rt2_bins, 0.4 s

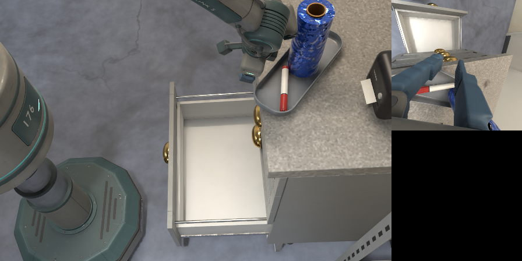R 698 111 941, -4 40 -92, 30 88 37, 30. Camera 618 -502 1721, -6 48 -87, 100 -2 -8

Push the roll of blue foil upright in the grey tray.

0 133 127 130 144 150 76 144
